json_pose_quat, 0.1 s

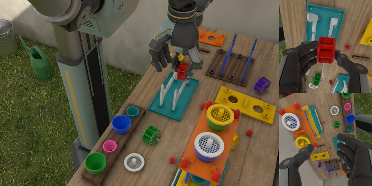R 399 -250 475, 0 0 -100, -97 23 0, 53, tips 0 -37 145, 23 34 146, 0 34 146, -23 34 146. L 328 111 168, -2 0 -100, 100 8 -2, 33, tips 0 26 145, 23 -24 147, 0 -24 147, -23 -25 146. Base. Camera 553 -768 943, -31 62 -72, 90 43 -1
{"right": {"position": [0.399, -0.250, 0.475], "rotation": [0.002, -0.619, 0.785, 0.002], "gripper": 0.053, "thumb": [0.000, -0.037, 0.145], "index": [0.023, 0.034, 0.146], "middle": [0.000, 0.034, 0.146], "ring": [-0.023, 0.034, 0.146]}, "left": {"position": [0.328, 0.111, 0.168], "rotation": [0.007, -0.677, -0.736, 0.009], "gripper": 0.033, "thumb": [0.000, 0.026, 0.145], "index": [0.023, -0.024, 0.147], "middle": [0.000, -0.024, 0.147], "ring": [-0.023, -0.025, 0.146]}, "base": [0.000, 0.000, 0.000]}

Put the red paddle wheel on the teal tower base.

{"right": {"rotation": [0.001, -0.619, 0.785, 0.001]}, "left": {"position": [0.312, 0.131, 0.146], "rotation": [0.011, -0.697, -0.717, 0.007], "gripper": 0.018, "thumb": [0.000, 0.013, 0.141], "index": [0.023, -0.018, 0.145], "middle": [0.000, -0.016, 0.144], "ring": [-0.023, -0.017, 0.144]}}
